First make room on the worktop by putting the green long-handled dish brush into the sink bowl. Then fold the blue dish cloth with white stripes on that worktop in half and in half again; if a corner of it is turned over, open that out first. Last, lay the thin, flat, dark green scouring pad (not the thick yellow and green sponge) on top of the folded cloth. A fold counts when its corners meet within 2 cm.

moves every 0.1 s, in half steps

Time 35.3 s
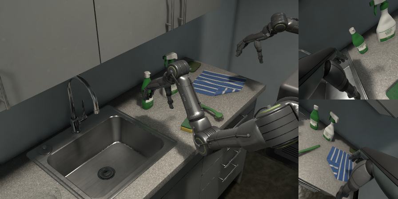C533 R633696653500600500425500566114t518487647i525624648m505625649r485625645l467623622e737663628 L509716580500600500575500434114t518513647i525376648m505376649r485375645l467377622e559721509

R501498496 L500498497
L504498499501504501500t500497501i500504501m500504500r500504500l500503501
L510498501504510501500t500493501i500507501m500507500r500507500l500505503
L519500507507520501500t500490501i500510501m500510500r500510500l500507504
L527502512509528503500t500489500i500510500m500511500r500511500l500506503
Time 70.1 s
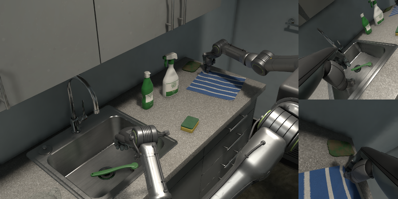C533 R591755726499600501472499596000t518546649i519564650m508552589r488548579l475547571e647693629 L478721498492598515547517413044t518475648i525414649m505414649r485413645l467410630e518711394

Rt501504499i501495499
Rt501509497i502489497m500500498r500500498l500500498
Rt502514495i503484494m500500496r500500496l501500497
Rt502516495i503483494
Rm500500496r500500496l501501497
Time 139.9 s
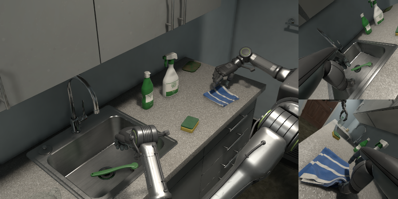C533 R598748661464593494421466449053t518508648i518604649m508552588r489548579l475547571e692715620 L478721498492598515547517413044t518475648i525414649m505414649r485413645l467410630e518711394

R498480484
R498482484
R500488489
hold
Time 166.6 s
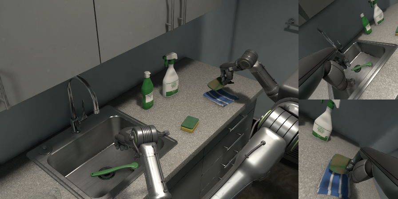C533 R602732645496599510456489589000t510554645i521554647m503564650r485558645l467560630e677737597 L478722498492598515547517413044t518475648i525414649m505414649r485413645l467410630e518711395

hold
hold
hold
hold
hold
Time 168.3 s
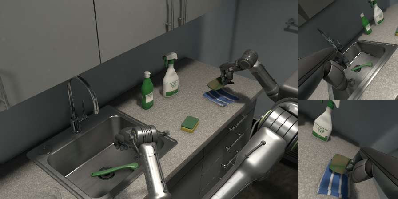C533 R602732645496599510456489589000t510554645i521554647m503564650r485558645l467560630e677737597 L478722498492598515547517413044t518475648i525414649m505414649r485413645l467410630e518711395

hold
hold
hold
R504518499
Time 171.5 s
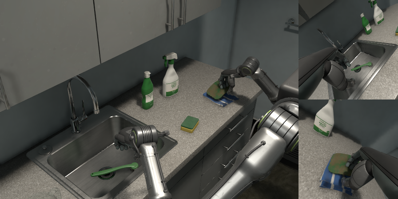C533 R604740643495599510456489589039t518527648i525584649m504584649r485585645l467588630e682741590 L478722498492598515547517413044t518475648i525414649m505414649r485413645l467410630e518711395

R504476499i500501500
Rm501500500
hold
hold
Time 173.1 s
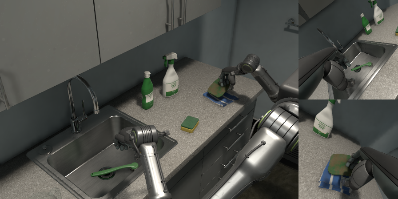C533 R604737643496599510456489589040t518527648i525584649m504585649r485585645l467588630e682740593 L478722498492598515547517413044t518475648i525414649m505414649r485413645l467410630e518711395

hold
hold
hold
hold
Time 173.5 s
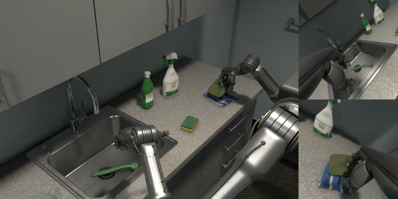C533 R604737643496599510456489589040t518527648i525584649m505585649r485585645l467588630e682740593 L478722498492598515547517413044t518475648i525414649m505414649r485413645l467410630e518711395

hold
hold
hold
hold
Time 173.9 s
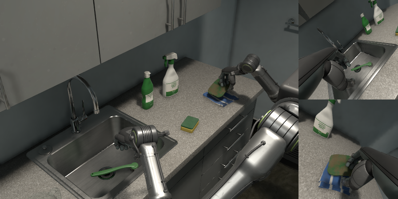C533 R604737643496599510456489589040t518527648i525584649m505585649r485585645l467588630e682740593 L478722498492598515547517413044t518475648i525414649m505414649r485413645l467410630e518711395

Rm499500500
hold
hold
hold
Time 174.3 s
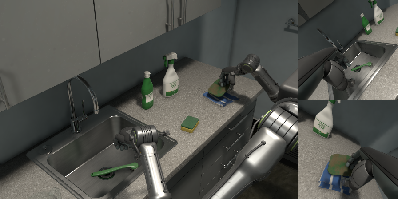C533 R604737643496599510456489589040t518527648i525584649m504585649r485585645l467588630e682740593 L478722498492598515547517413044t518475648i525414649m505414649r485413645l467410630e518711395

hold
Rm501500500
hold
hold
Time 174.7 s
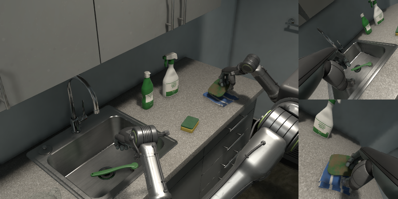C533 R604737643496599510456489589040t518527648i525584649m505585649r485585645l467588630e682740593 L478722498492598515547517413044t518475648i525414649m505414649r485413645l467410630e518711395

hold
hold
hold
hold
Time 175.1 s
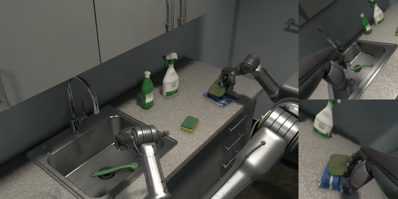C533 R604737643496599510456489589040t518527648i525585649m505585649r485585645l467588630e682740593 L478722498492598515547517413044t518475648i525414649m505414649r485413645l467410630e518711395

hold
hold
hold
hold
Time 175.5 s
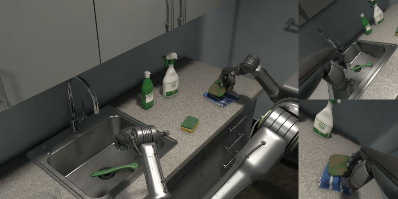C533 R604737643496599510456489589040t518527648i525585649m505585649r485585645l467588630e682740593 L478722498492598515547517413044t518475648i525414649m505414649r485413645l467410630e518711395

hold
hold
hold
hold
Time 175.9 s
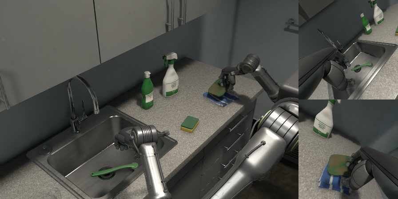C533 R604737643496599510456489589040t518527648i525585649m505585649r485585645l467588630e682740593 L478722498492598515547517413044t518475648i525414649m505414649r485413645l467410630e518711395

R503518500496500499500
R503538500490500496500
R503556500487500493500
R503560500487500493500
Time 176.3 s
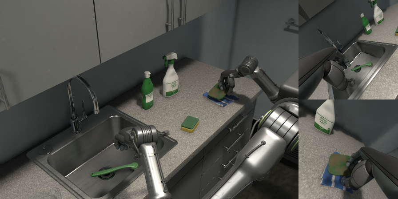C533 R605744643499600504456496590040t518527648i525585649m505585649r485585645l467588630e682741591 L478721498492598515547517413044t518475648i525414649m505414649r485413645l467410630e518711395

R503554500
R504544499496500499500
R504536499
R504528499
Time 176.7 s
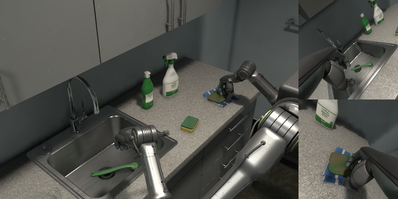C533 R605752643500600501455499590040t518527648i525585649m505585649r485585645l467588630e683743588 L478721498492598515547517413044t518475648i525414649m505414649r485413645l467410630e518711395

R503518500
hold
Rm499500500
hold
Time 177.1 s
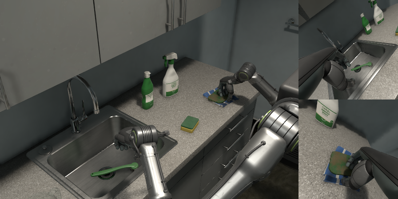C533 R605754643500600501455499590040t518527648i525584649m505585649r485585645l467588630e683743586 L478722498492598515547517413044t518475648i525414649m505414649r485413645l467410630e518711395

hold
hold
hold
Rm500499500
hold
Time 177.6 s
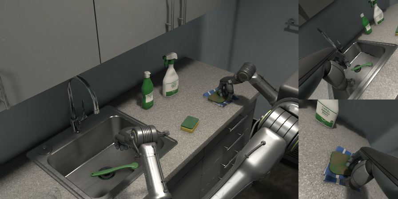C533 R605754643500600501456499590040t518527648i525584649m504585649r485585645l467588630e683743586 L478722498492598515547517413044t518475648i525414649m505414649r485413645l467410630e518711395

hold
hold
hold
hold
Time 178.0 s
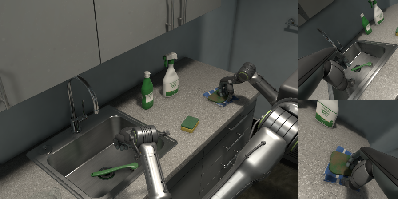C533 R605754643500600501456499590040t518527648i525584649m504584649r485585645l467588630e683743586 L478722498492598515547517413044t518475648i525414649m505414649r485413645l467410630e518711395

Rm501500500
hold
hold
hold
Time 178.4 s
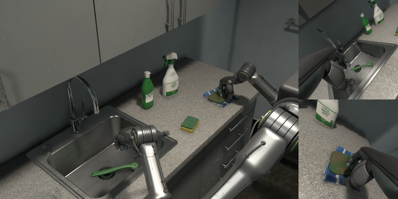C533 R605754643500600501456499590040t518527648i525584649m505584649r485585645l467588630e683743586 L478722498492598515547517413044t518475648i525414649m505414649r485413645l467410630e518711395

Ri500501501
Rm499500500
hold
hold
Ri501501500
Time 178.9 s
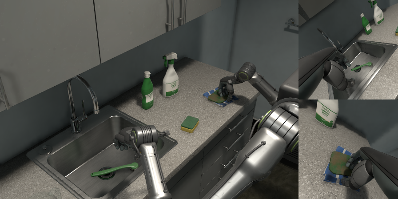C533 R605753643500600501456499590040t518527648i525584650m505585649r485585645l467588630e683743586 L478721498492598515547517413044t518475648i525414649m505414649r485413645l467410630e518711395

hold
hold
hold
Rm500500499
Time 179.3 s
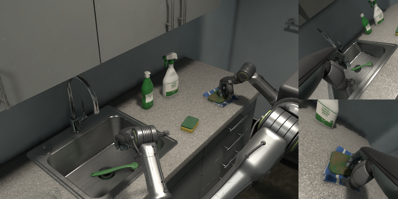C533 R605754643500600501456499590040t518527648i525584649m505585649r485585645l467588630e683743586 L478722498492598515547517413044t518475648i525414649m505414649r485413645l467410630e518711395

hold
hold
R503502497t499498500i500504500m500503500r500503500l500503500
R504502496t499494500i500509500m500507500r500506500l500506500
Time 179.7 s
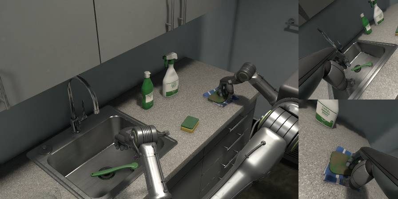C533 R605754643500600501456499590042t518526648i525586649m505586649r485586645l467589630e683744586 L478722498492598515547517413044t518475648i525414649m505414649r485413645l467410630e518711395

R506502494t500491500i500513500m501511500r500509500l500508500
R506502494t500489500i500517499m501514499r500511500l501507500
R506502494t500489500i500519499m500516499r500511499l500510500
R504500496t500488500i500519498m500517499r500511499l500512500
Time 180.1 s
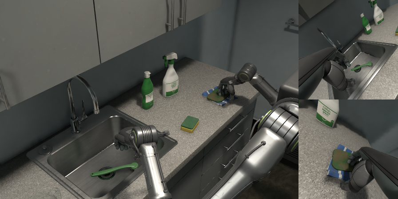C533 R606754642500600501456499590068t518515648i525601648m505602648r485598645l468598630e684744585 L478721498492598515547517413044t518475648i525414649m505414649r485413645l467410630e518711395

R504500496t500488500i500519498m500516499r500511500l500512499
R504500496t500488500i500518498m500515499r500511500l500509498
R504500493t500489500i500516498m500513499r500511500l500508497
R504498493t500489500i500513498m500506501r500511500l499509496
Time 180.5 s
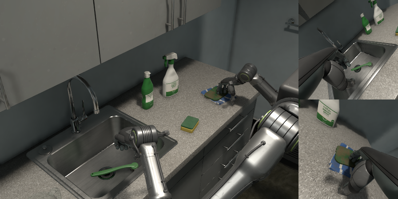C533 R606754641500600501456499590108t518498648i525626646m505623647r485613645l467614627e684744584 L478722498492598515547517413044t518475648i525414649m505414649r485413645l467410630e518711395

R504498493t500489499i500511497r500510500l500509495
R506498494t500490499i499504499m500501502r500508500l500508496
R506500494r500507500
R506500494i500496501
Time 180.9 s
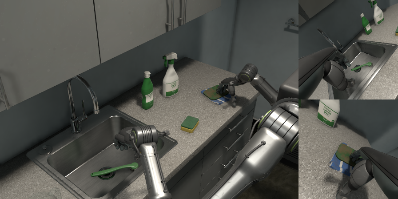C533 R606754640500600501456499590114t517487647i524632645m505626649r485624645l467622623e684745583 L478721498492598515547517413044t518475648i525414649m505414649r485413645l467410630e518711395

R506500494i500493503
R506500494i500490504
R507500493i500490504m500498501
R507500493i500490503
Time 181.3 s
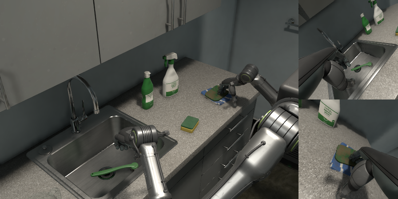C533 R607754639500600502456498590114t518487647i524624648m505625650r485626645l467623622e685745583 L478722498492598515547517413044t518475648i525414649m505414649r485413645l467410630e518711395

R507500493i500490503m500499500
R506502494i500491502
R506502494i500493502
R504500493
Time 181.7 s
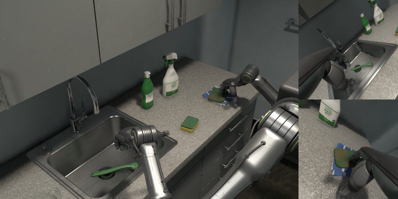C533 R607754638500600502456498590114t518487647i524617650m505624650r485626645l467623622e685746582 L478722498492598515547517413044t518475648i525414649m505414649r485413645l467410630e518711395

R504500493i501495501m500501499
R506500494
R506502494m500502499
R506500494i500498500m500502500
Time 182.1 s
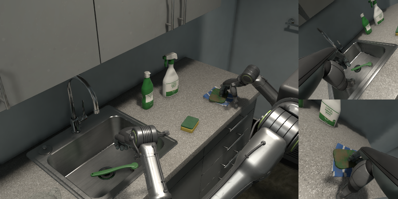C533 R608754637500600502456498590114t518487647i525615650m505624649r485626645l467623622e685746581 L478722498492598515547517413044t518475648i525414649m505414649r485413645l467410630e518711395

hold
hold
R503490500i500496501
R503480500
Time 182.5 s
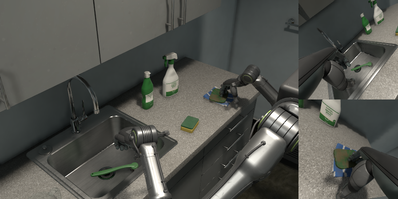C533 R608753636500600501456499590114t518487647i525613651m505625649r485626645l467623622e685746580 L478722498492598515547517413044t518475648i525414649m505414649r485413645l467410630e518711395

R503470500i500495501
R501466499i500505499
R501468499i500511498
R503474500i500511498m500499500
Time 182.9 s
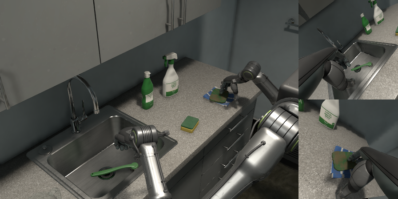C533 R608748636500600501456499590114t518487647i525617650m505625649r485626645l467623622e684744584 L478721498492598515547517413044t518475648i525414649m505414649r485413645l467410630e518711395

Ri500507498
Ri500503499
hold
hold
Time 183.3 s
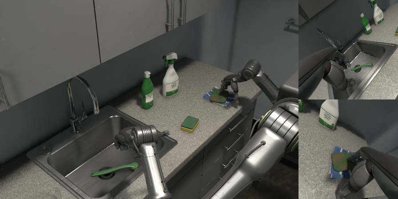C533 R608747636500600501456499590114t518487647i525622649m505625649r485626645l467623622e684744586 L478721498492598515547517413044t518475648i525414649m505414649r485413645l467410630e518711395

hold
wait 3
R504478504
R507458513
R512440525500498500500
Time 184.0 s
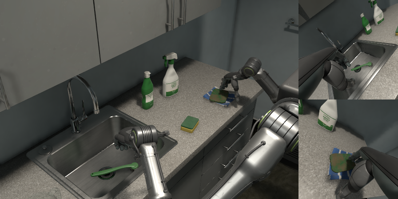C533 R609742638500600501456499590114t518487647i525623649m505625649r485626645l467623622e684742589 L478722498492598515547517413044t518475648i525414649m505414649r485413645l467410630e518711395

R515438537500494500500
R518450545501482501500
R519466552500470503500
R524482559500460503500
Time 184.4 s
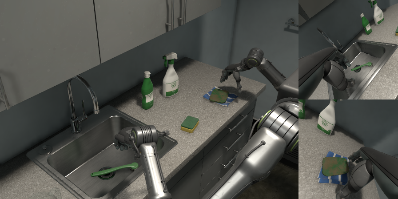C533 R611735646499600502445498583114t518487647i525623649m505625649r485626645l467623622e692732603 L478722498492598515547517413044t518475648i525414649m505414649r485413645l467410630e518711395

R527492565500456503500
R527498567501454504500
R525500569501454504500
R524500570501454504500
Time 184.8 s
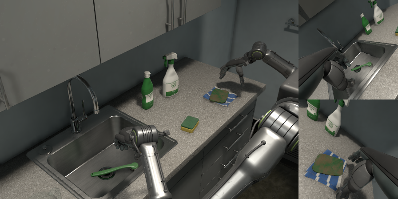C533 R615734656498600502426498567114t518487647i525623649m505625649r485626645l467623622e708718614 L478721498492598515547517413044t518475648i525414649m505414649r485413645l467410630e518711394

R525498572501454504500
R525498572503454506500
R525498572503454506500
R525498572503454506500
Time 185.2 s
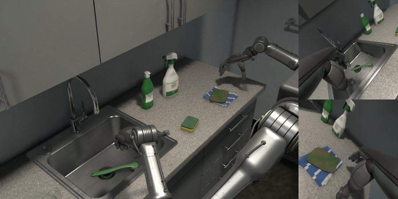C533 R619734671496600502408496540114t518487647i525623649m505625649r485626645l467623622e716707620 L478721498492598515547517413044t518475648i525414649m505414649r485413645l467410630e518711395

R525498569501456504500
R522498563501460504500
R516498552501466504500
R513498538503474503500
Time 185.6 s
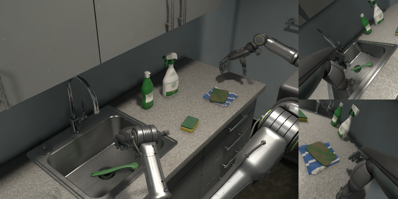C533 R622734682493600501402493517114t518487647i525623649m505625649r485626645l467623622e714701625 L478721498492598515547517413044t518475648i525414649m505414649r485413645l467410630e518711395

R510496524501484501500
hold
hold
hold
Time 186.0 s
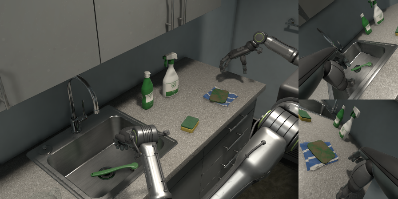C533 R623734684493600501401493512114t518487647i525623649m505625649r485626645l467623622e712699626 L478721498492598515547517413044t518475648i525414649m505414649r485413645l467410630e518711395

hold
hold
hold
hold
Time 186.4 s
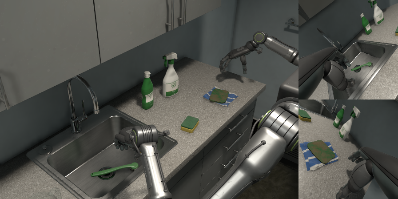C533 R623734684493600501401493512114t518487647i525623649m505625649r485626645l467623622e712699626 L478721498492599515547517413044t518475648i525414649m505414649r485413645l467410630e518711395

hold
hold
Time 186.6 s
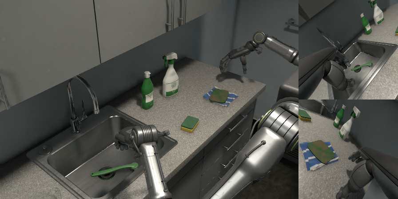C533 R623734684493600501401493512114t518487647i525623649m505625649r485626645l467623622e712699626 L478721498492598515547517413044t518475648i525414649m505414649r485413645l467410630e518711395

hold
hold
hold
hold
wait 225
done
